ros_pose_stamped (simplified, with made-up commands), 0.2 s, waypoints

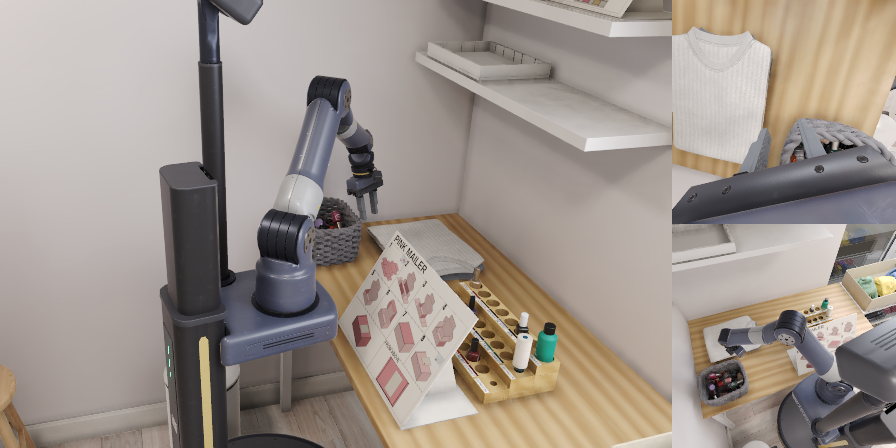R 471 328 177, 13 -15 -98, -94 -32 -8, 40. Base. Camera -482 -1271 1034, 42 80 -44, 89 -45 4
pose: {position: {x: 0.4708, y: 0.3275, z: 0.1774}, orientation: {x: 0.805, y: -0.584, z: 0.098, w: 0.020}}
gripper: {position: 0.0403}
base: {forward: 0.0000, left: 0.0000, turn_left: 0.000}

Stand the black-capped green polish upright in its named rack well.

pose: {position: {x: 0.4574, y: 0.3474, z: 0.1726}, orientation: {x: 0.850, y: -0.518, z: 0.093, w: 0.021}}
base: {forward: 0.0001, left: 0.0000, turn_left: 0.000}
